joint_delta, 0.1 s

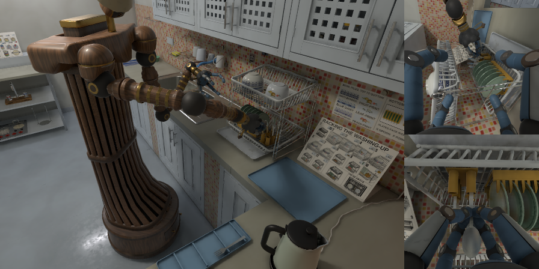R joints 7 87 -120 79 23 -20 38, 839 238 150, 55 61 -58, -25 78 58, 4, tips 0 -9 178, 10 2 179, 1 15 178, -15 -3 177. L joints 62 5 -3 135 81 -106 10, 498 411 322, 78 -55 -32, -61 -52 -59, 130, tips 0 75 179, 74 0 179, 0 -75 179, -74 0 179. Torso joints 407. Base. Camera 799 -1179 980, -20 82 -54, 97 24 0

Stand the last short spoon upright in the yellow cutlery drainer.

R499478514484479503498496t500506497i489498494m499491495r508503496 L500500500500500500500501t500500500i501500500m500500500r499500500 B500500500
